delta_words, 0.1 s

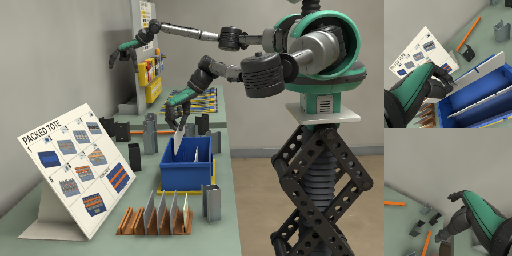R -303 176 1765, -20 98 3, -97 -21 14, 96, tips 15 -12 123, 23 106 124, 6 106 125, -10 40 66, -21 39 59. L -57 327 1279, -3 100 -5, 100 3 -6, 0, tips 15 -41 124, 26 -52 124, 7 -53 126, -10 -43 56, -22 -42 51. Base. Camera 507, -1 25 97, 100 4 0

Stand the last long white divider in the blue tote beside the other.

R near 1t500500500i499500500m500500500r500500500l500500501 L right 1 down 5 away 1 tipaway 0t506460477i493517490m497521487r500500500l501501501 B500500500
